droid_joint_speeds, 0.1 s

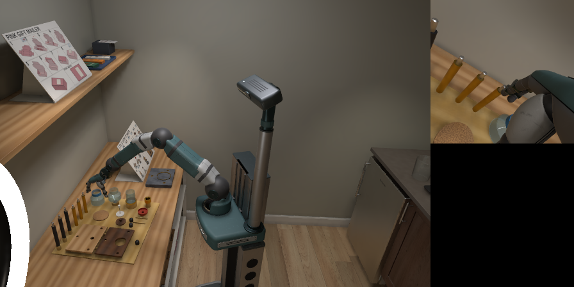R joints 37 48 84 9 0, 616 -396 172, 2 -1 -100, 80 -60 2, 96, tips 15 -11 123, 24 105 124, 6 106 125. Torso joints 706. Base. Camera 454 1134 1252, -28 -84 -47, -96 29 4

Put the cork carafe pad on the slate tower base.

[0.00, 0.09, -0.01, -0.08, 0.00, 0.00, 0.000, 0.000, 0.000, 0.000, 0.000, 0.000, 0.000, 0.000, 0.000, -0.001, 0.000, 0.000, 0.00]
